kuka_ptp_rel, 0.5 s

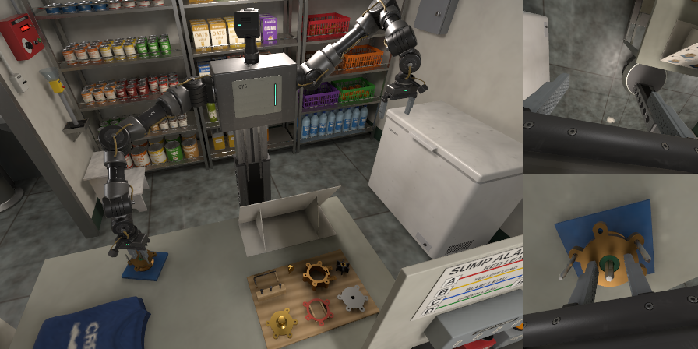R joints 77 59 -118 66 -51 9 -57, 468 -599 76, 0 0 -100, -36 -93 0, 37. L joints -6 131 3 115 -66 35 126, 370 518 481, 0 0 -100, 0 -100 0, 110. Torso joints 939. Base. Camera 1245 -258 1023, -76 18 -63, 25 97 -4

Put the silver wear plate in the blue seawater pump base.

R: PTP_REL {A1 4.12, A2 2.41, A3 0.53, A4 4.01, A5 -3.98, A6 -1.32, A7 0.18}
L: PTP_REL {A1 0.09, A2 -0.03, A3 -0.03, A4 0.06, A5 -0.02, A6 -0.02, A7 0.01}
